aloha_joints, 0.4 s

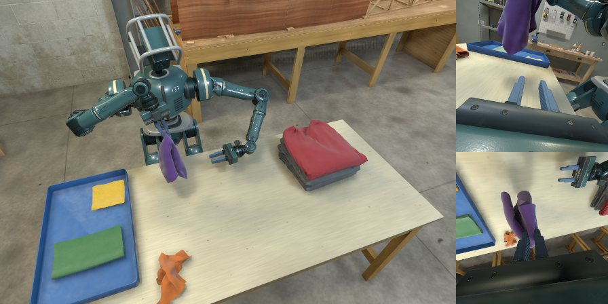R joints 104 26 -65 107 -85 99 -107, 412 -28 1187, 32 25 -92, -23 96 18, 11. L joints 37 73 -72 104 -8 55 -122, 357 178 920, 5 -100 -7, -100 -5 0, 30. Torso joints 388. Base. Camera 1326 -28 1938, -68 20 -70, 29 96 0
[0.650, 1.273, -1.259, 1.817, -0.140, 0.966, -2.121, 0.27, 1.823, 0.451, -1.131, 1.868, -1.482, 1.732, -1.876, 0.10, 0.388, 0.000, 0.000, 0.000]

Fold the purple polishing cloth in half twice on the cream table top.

[0.650, 1.273, -1.259, 1.817, -0.140, 0.966, -2.122, 0.27, 1.820, 0.467, -1.115, 1.880, -1.490, 1.742, -2.169, 0.06, 0.388, 0.000, 0.000, 0.000]
